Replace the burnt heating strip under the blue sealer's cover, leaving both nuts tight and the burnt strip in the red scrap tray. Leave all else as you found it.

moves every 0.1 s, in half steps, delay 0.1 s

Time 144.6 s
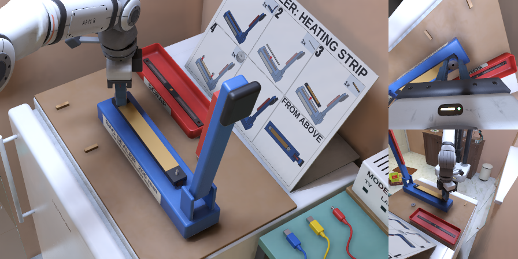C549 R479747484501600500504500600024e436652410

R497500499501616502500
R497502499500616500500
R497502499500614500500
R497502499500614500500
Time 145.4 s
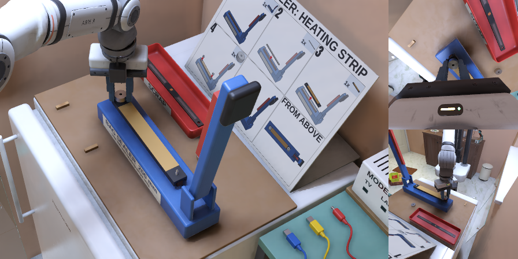C549 R478747484500600500600500490024e436652410

R498500501500528500500
hold
hold
R498500501500498500514
R498500501500498500509
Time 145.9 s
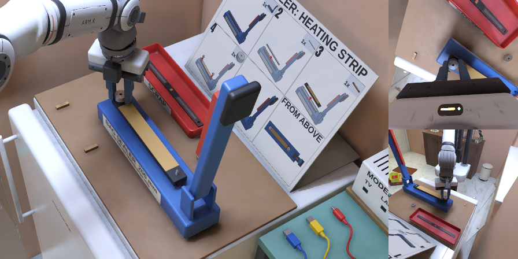C549 R478747484500600500595500470024e436652410

hold
hold
R500500500500492500500
R500500500500456500500
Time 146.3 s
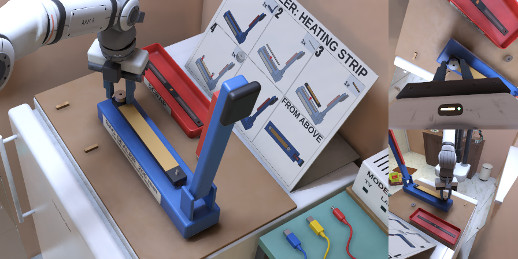C549 R478747484500600500596500471033e436652410

R500500500500416500500
R500500500501394502500
R500500500501388502500
R502498499500388500500
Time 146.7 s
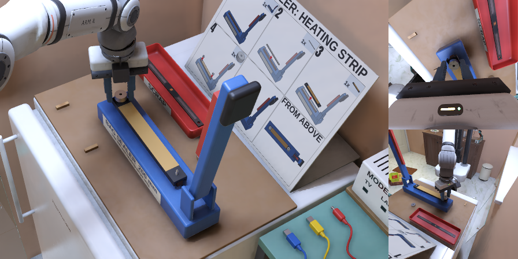C549 R478747484500600500596500529033e436652410

R502498499500388500500
R500498500500388500500
R500500500500388500500
R500500500500388500500
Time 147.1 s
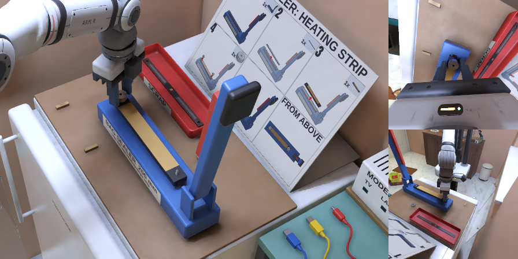C549 R478747484500600500545500589033e436652410

R500500500500390500500
R500500500500390500500
R499500498500388500500
R499500498500388500500
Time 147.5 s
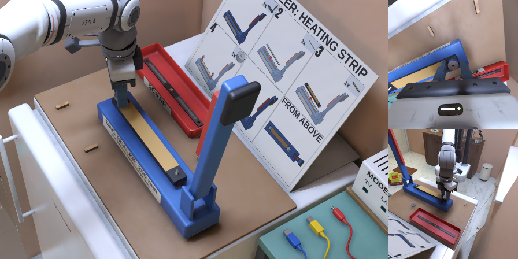C549 R478747484500600500468500595033e436652410

R500500500500388500500
R500500500500388500500
R500500500500388500500
R500498500500390500500
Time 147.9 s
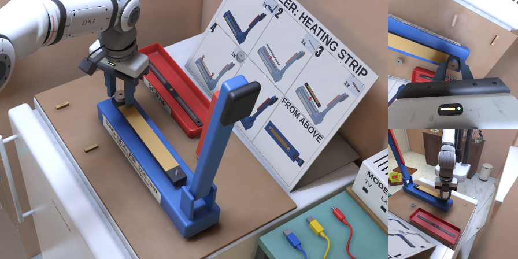C549 R478747484500600500409500542033e436652410

R500500500500390500500
R500500500500388500500
R500500500500388500500
R500498500500388500500
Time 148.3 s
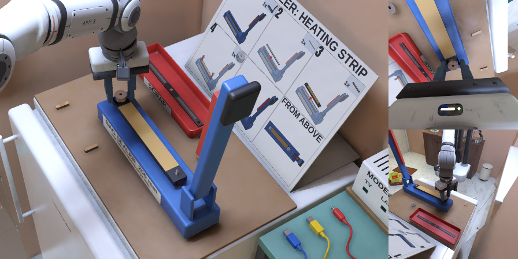C549 R479747484500600500407500464033e436652410

R499500498500388500500
R499500498502388499500
R500500500502388499500
R500498500500388500500
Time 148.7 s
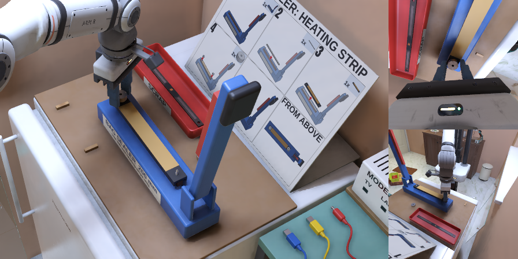C549 R479747484500600500461500408033e436652410

R500500500500396500500
R499500498500434500500
R499500498500474500500
hold
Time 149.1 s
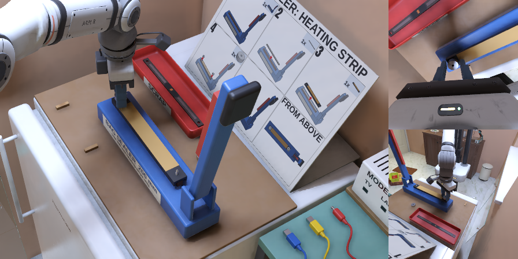C549 R478747484500600500519500402033e436652410

R498500501500500500467
R500498500
R500498500
hold
